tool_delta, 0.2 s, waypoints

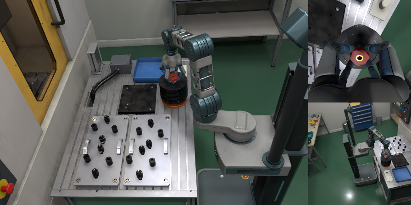R 10 1031 1237, 0 100 0, 89 0 -47, 48, tips 0 -32 156, 32 0 157, 0 35 157, -35 0 157. Base. Camera 1203, -6 70 71, 100 9 0

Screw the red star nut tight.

R500500500500500500485t500509497i485500494m501485494r516500494 B500500500
